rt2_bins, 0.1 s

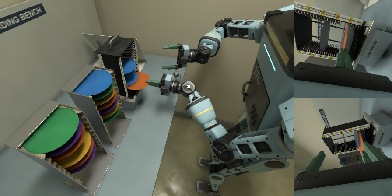R 505 -141 260, 93 37 0, 0 -1 -100, 110. L 562 -23 177, 100 0 0, 0 0 -100, 0. Base. Camera 361 543 694, 24 -64 -73, -95 -31 -4

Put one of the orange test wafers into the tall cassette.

0 128 128 128 128 128 128 0 135 129 128 128 128 128 255 128 128 128
